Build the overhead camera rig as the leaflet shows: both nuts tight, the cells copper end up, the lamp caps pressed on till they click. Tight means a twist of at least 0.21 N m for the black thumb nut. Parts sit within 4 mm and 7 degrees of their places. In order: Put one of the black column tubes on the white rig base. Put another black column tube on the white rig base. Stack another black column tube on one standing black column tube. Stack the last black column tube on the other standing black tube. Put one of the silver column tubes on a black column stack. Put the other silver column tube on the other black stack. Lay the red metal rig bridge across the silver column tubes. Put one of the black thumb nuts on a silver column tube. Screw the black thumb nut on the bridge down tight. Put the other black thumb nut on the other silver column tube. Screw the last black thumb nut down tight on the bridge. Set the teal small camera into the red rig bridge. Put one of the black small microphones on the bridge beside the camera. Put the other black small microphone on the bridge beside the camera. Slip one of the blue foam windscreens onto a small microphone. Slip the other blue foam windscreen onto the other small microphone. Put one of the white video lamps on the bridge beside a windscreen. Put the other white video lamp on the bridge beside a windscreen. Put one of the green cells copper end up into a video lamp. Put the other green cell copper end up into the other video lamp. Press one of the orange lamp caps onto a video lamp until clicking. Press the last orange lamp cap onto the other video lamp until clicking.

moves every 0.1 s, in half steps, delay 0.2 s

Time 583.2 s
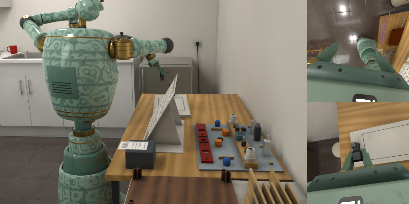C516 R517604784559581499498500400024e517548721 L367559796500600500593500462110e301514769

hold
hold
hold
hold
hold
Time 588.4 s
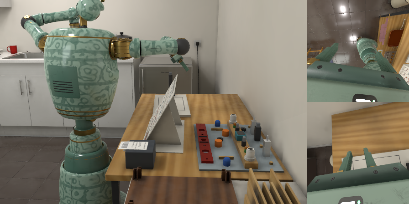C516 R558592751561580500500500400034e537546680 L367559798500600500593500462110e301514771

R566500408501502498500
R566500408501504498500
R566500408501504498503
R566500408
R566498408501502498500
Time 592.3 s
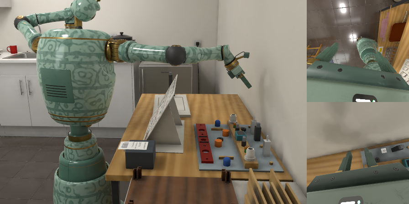C516 R619592634563577495492501400037e522546599 L364559770500600500592500462110e298514744

B445483499
B447484499
B452485499
B458487499
B466489500
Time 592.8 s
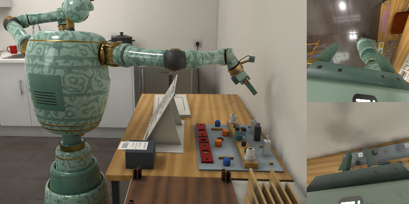C516 R616592606563577495491501400037e519546575 L362558743500600500592500462110e296514720

B473491500
B482495500
hold
hold
hold
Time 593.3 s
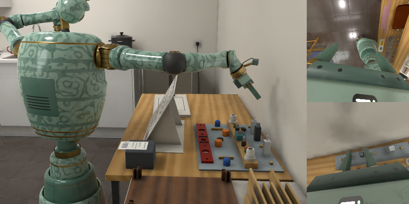C516 R614592590563577495491501400037e518546557 L361558727500600500592500462110e294514702

hold
hold
hold
hold
R503514499
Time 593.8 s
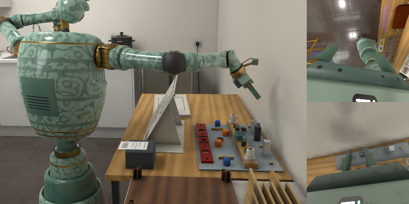C516 R614592591563577495491501400037e517546556 L361558728500600500592500462110e294514702

R508532497
R514556497
R519574497
R519582497498500499500
R517580496
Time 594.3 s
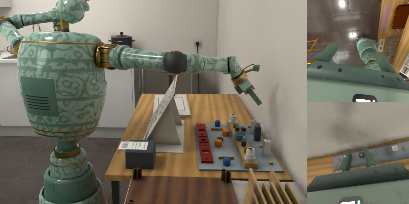C516 R616601590563577495491501400037e519546558 L360559728500600500592500462110e294514702

R514562497499502497500
R510542497
R503520497
R501506498
hold
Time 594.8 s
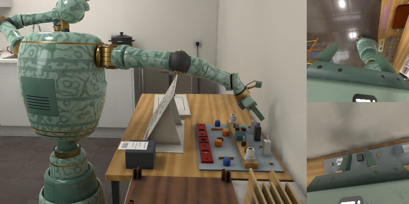C516 R620618590564576494491500400037e523548567 L361559728500600500592500462110e294514702

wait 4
R499500497
hold
hold
R500498500
hold
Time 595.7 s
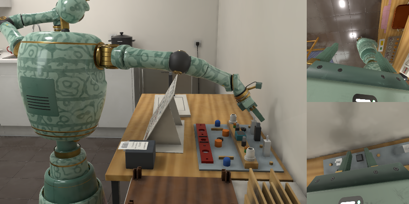C516 R620618590564576494491500400037e524548568 L361559728500600500592500462110e294514702

R500508500
R500524500497498501500
R499538502
R500550500
R500554500
R498554499
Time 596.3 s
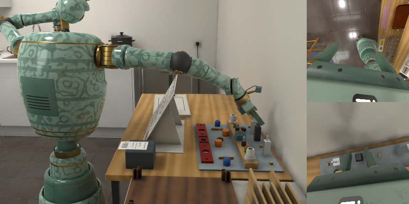C516 R620624590564577494492499400037e525548570 L361559728500600500592500462110e294514702

R498546499
R500534500
R500520500
hold
hold
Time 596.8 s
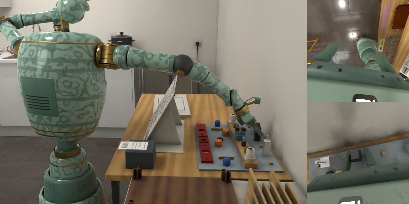C516 R621636590564577494492499400037e527553579 L361559728500600500592500462110e294514702

R498498499500500500463
hold
hold
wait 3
R500484500
R497464501
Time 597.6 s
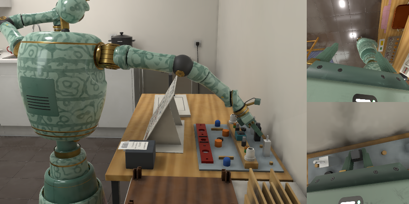C516 R620637590564577494492499400024e527553580 L361559728500600500592500462110e294514702

R488444513
R478430528
R464426548
R453428563500498500500
R450430570
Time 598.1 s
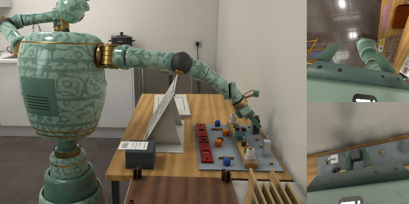C516 R617624594564577494492499400024e524548568 L361559728500600500592500462110e294514702

R447432572
R447436572499498502500
R448440576
R446448580
R446454582
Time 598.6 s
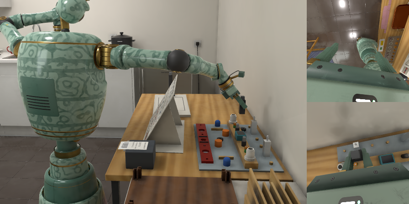C516 R604606613564576494493498400024e522545564 L361559728500600500592500462110e294514702

R447458584500498500500
R445462588
R446470592
R445474594499498502500
R445478594
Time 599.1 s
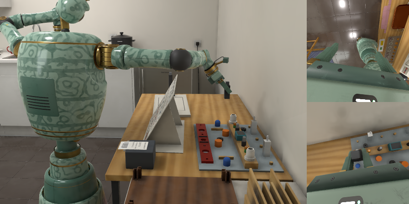C516 R591595632565576495494499400024e525545570 L361559728500600500592500462110e294514702

R445478594e520496575
R445480594e514492577
R444480592500498500500e511488580
R441488588500498500500e505492578
R440490584
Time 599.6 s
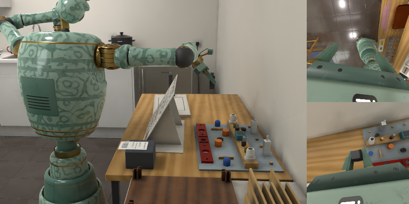C516 R577589658564577496494499400024e530545589 L361559728500600500592500462110e294514702

R436498580
R433502576500498500500
R432506574
R429508569
R426514565502498501500
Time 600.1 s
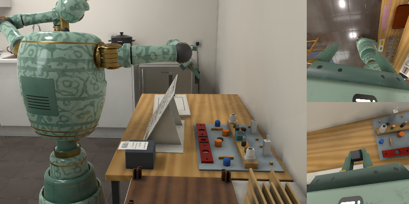C516 R560588681564577497496499400024e530544611 L361559728500600500592500462110e294514702

R423520562
R420526559e473498571
R417530555e468498573
R414532552500498500500
R414538547
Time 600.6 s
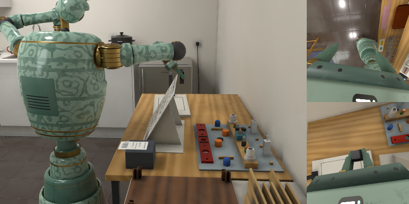C516 R540593698564577498497500400024e524544630 L361559728500600500592500462110e294514702

R416538544
R422538540
R439528529
R458518520500498500500
R481508510
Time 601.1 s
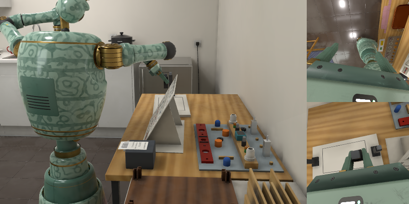C516 R516604712564577498498500400024e512547651 L360559728500600500592500462110e294514702

R495502502
hold
hold
hold
hold
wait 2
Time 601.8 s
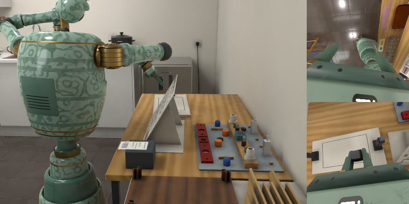C516 R513606714564577499498500400024e510548652 L361559728500600500592500462110e294514702

B496498500
B485494500
B471489501
B460484502
B455482502
B459484501
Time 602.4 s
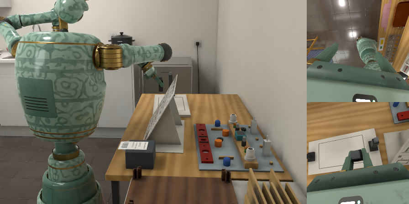C516 R512606706564577499498499400024e510548646 L360559720500600500592500462110e294514695

B470488501
B484494501
hold
hold
hold
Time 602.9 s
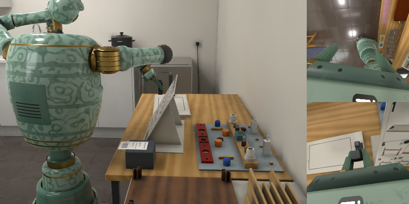C516 R511606689564577500499500400024e509548627 L359558702500600500593500462110e293514676

hold
hold
hold
hold
hold
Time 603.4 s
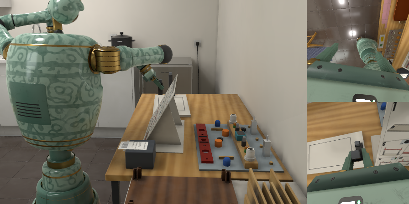C516 R511606689564577499499500400024e509548627 L359559702500600500593500462110e293514676

hold
R513500499
R528500501
R543502500
R552502500
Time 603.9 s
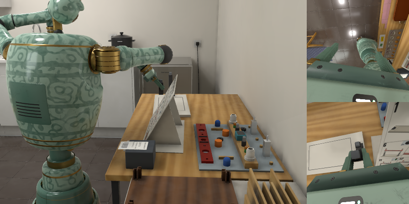C516 R513606689564577499499500400024e509548627 L359559702500600500593500462110e293514676

R554502500
R549504501501500498500
R532510500
R515514500
hold
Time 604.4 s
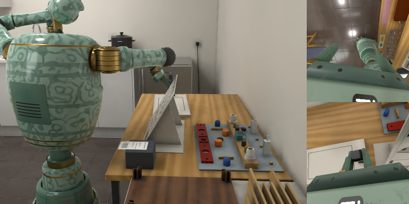C516 R526607689564576499498499400024e512550623 L359559702500600500593500462110e293514676

R501502498
hold
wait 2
R498502499502498501500
R497508501502494501500
R500510500
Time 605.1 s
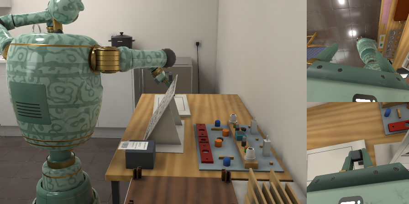C516 R528609689565576499499500400024e513552622 L359559702500600500593500462110e293514676

R500510500
R500510500
R498510499
R498510499
R500510500
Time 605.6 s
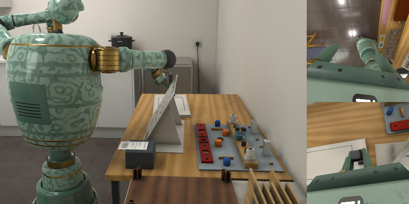C516 R527612690564577501501500400024e513553622 L359559702500600500593500462110e293514676

R500510500
R499510497
hold
R500502500
hold
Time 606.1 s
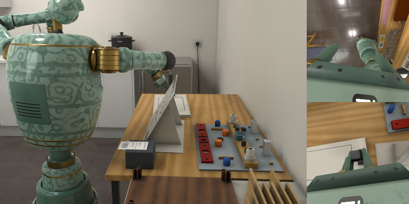C516 R527615689564576501501500400024e513555622 L359559702500600500593500462110e293514676

hold
R500500500
R500498500500500500514
R500498500500500500510
hold
hold
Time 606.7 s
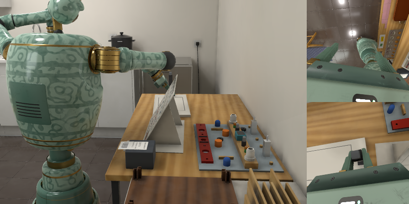C516 R527615690564576501501500400038e513555622 L359559702500600500593500462110e293514676

R499496497
R501482498
R500462500
R498438499
R502420496
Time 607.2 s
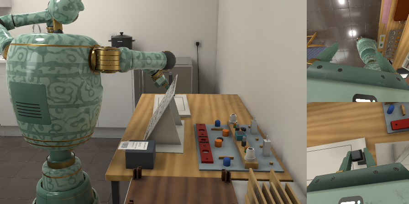C516 R527612690564576501501500400034e513553622 L359559702500600500593500462110e293514676

R513416495
R527422492500500500503
R554432483
R580440474499502502500
R588450465
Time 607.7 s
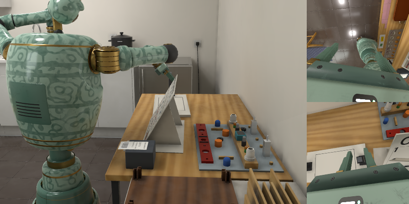C516 R531592688564577501502500400037e517544617 L359559702500600500593500462110e293514676

R585462457501502503500
R576476447502502501500
R568490435500502500500
R560508421500502500500e529504423
R555520412500502500500e527506414
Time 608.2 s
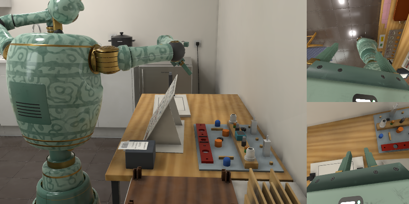C516 R551583679563578500500500400037e523542607 L359559702500600500593500462110e293514676

R551526408499504502500e521510411
R549528406e516512414
R549530406501502503500
R549530406501502503500
R550530404
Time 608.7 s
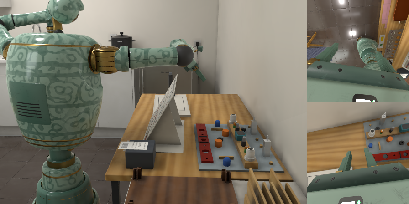C516 R568588653562578499498500400037e530545579 L359559702500600500593500462110e293514676

R550530404499502502500
R549528406499502502500
R551528406502504501500
R550530404
R550530404499502502500
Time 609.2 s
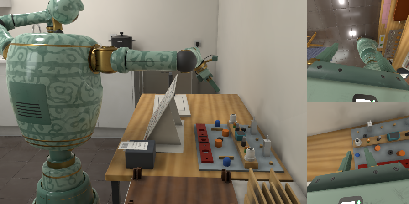C516 R581596628561579498496500400037e528546558 L359559702500600500593500462110e293514676

R550528404499502502500
R549528406
R549528408502502501500
R549528406
R549528406499502502500e487502469
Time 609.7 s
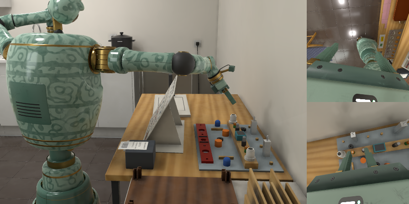C516 R595604602560580497494500400037e523545543 L359559702500600500593500462110e293514676

R551528406499504502500e488504476
R549526412e492502484
R544524419502502501500e496500490
R534518434
R523512455
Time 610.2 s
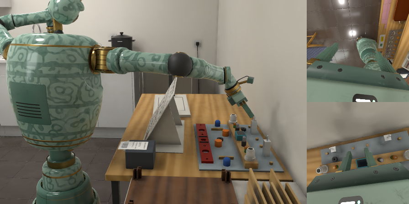C516 R608612577559581495492500400037e521545538 L359558702500600500593500462110e293514676

R509506478
hold
hold
hold
hold
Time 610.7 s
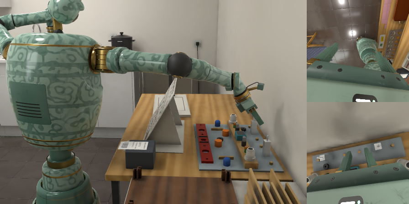C516 R612614569558581495492500400037e521545538 L359559702500600500593500462110e293514676

hold
R499500502
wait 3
R503500482
R510502459
R517504433500502500500
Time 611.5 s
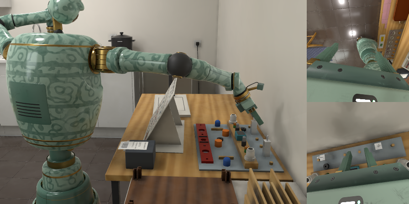C516 R612614569558581496492500400037e521545538 L359559702500600500593500462110e293514676

R520506420501502498500
R518508430
R514508450
R506506474
R502502490
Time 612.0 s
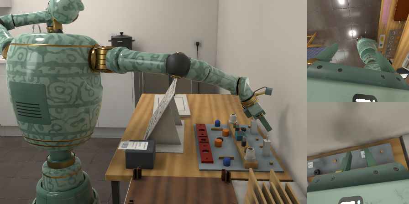C516 R616616552559581495491501400037e520545536 L359558702500600500593500462110e293514676

hold
hold
R498518499497500501500
R499536497496500500500
R501550498
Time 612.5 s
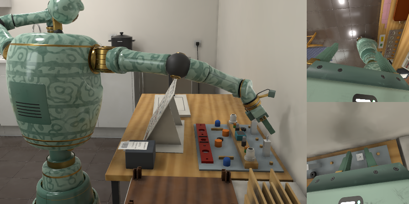C516 R617617550559581495491500400037e520545536 L359559702500600500593500462110e293514676

R500556500498502499500
R500560500
R500556500
R500542500
R499528497
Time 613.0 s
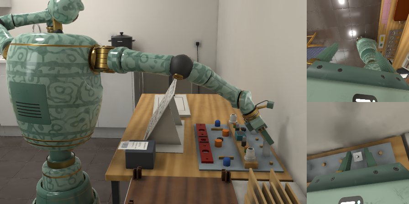C516 R617630550559581493490498400037e523548544 L359559702500600500593500462110e293514676

R499514497
hold
hold
R500498500500500500463
hold
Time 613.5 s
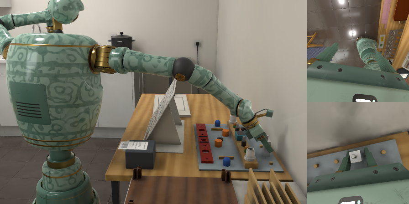C516 R617637550559581493491498400037e525551549 L359559702500600500593500462110e293514676

R499500497
hold
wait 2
R499482497
R497464501
R491448518
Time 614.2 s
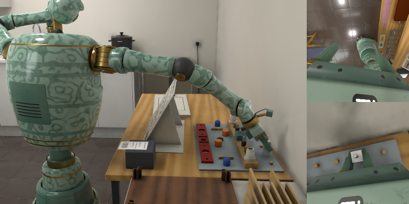C516 R617637550559581493491498400024e525551549 L359559702500600500593500462110e293514676

R483438541500498500500
R475438566
R470442585502498501500
R467446592502498501500
R465446596
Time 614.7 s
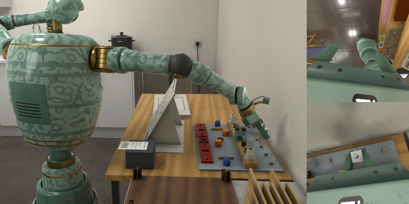C516 R613624557559581493491498400024e521546539 L359559702500600500593500462110e293514676

R463448595500498500500
R463450595
R461450594499498502500
R459450595501496503500
R456454592
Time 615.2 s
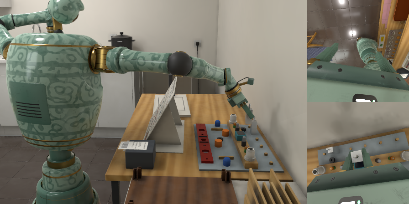C516 R604609584559580494492498400024e522544540 L359559702500600500593500462110e293514676

R454456591500498500500
R451456592500498500500
R448456591
R446458590
R445460588499498502500
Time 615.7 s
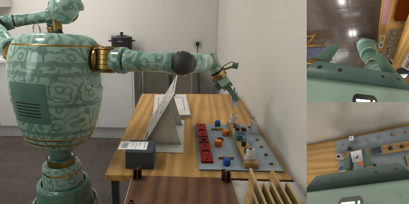C516 R592596609559580496494499400024e526545549 L359559702500600500593500462110e293514676

R441460586
R439462585500498500500
R437464585e511488567
R437464585500498500500
R438460583
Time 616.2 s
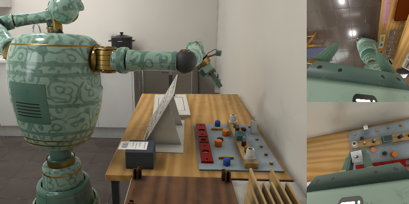C516 R578587630559581496495499400024e529546562 L359559702500600500593500462110e293514676

R436464582500498500500
R436462582500498500500
R436464582500498500500
R438464583500498500500
R436466582500498500500
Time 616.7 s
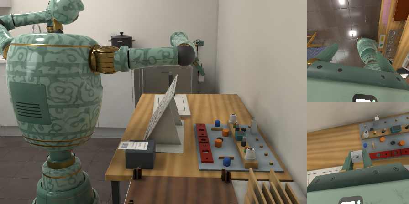C516 R562578653559581497497499400024e529541582 L359559702500600500593500462110e293514676

R437472576
R437482569500498500500
R436492562
R436502556503498499500
R436514550503498499500
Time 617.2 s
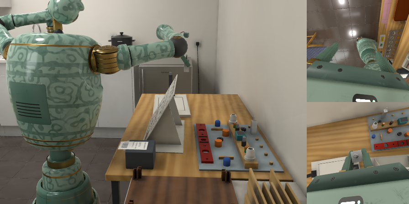C516 R543570676559581498498499400024e522535608 L359559702500600500593500462110e293514676

R436526541
R434538534500498500500
R436548525
R439556518500498500500
R443560511
